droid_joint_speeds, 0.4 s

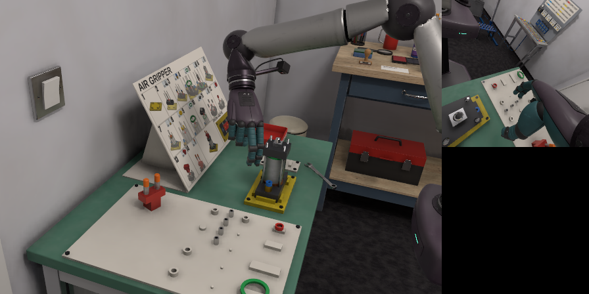R joints 10 38 10 71 25 91 -124, 540 54 150, 0 0 -100, -48 88 0, 76, tips 15 1 124, 24 93 126, 6 92 125, -10 41 66, -22 39 60. Torso joints 634. Base. Camera 344 881 588, 27 -85 -46, -94 -33 6

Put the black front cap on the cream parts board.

[0.26, -0.32, -0.12, 0.38, 0.19, -0.20, 0.18, 0.21, 0.000, 0.000, 0.000, 0.000, 0.000, 0.000, 0.000, 0.000, 0.000, 0.000, 0.000, 0.000, 0.000, 0.000, 0.000, 0.000, 0.000, 0.000, 0.000]
